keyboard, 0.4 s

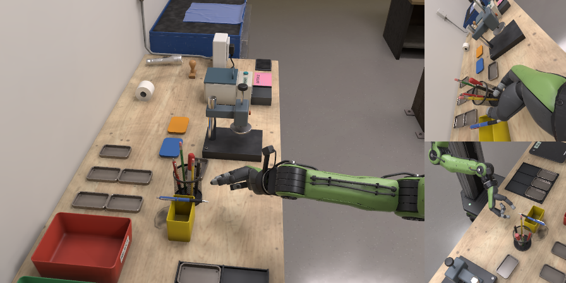R 17 742 877, -95 29 8, 22 46 86, 16, tips 15 25 124, 15 69 125, 7 43 74, -10 40 66. Camera 869, 0 58 82, 100 0 0

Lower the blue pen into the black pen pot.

> a1 f29 s25 k6 j3 x1
